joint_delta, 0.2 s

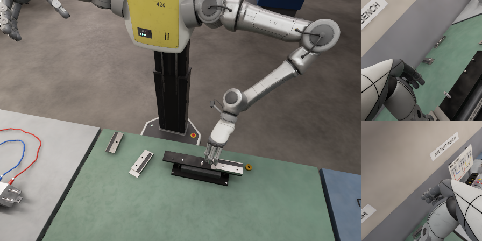R joints 103 69 -53 121 -109 91 -31, 560 -101 1511, 58 62 -53, 65 -74 -17, 104, tips 9 -10 133, 25 112 135, 7 113 135, -11 113 131. L joints 39 90 -91 127 -23 -39 102, 494 366 1013, 25 7 -97, -94 28 -22, 66, tips 12 -10 134, 25 -92 135, 6 -92 135, -11 -92 131. Torso joints 890. Camera 911 333 1727, -60 -16 -79, -27 96 2

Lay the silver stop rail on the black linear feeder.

R499500499501499499501500 L549474477531505526401501t500500500i500500500m500500500r500500500 T501
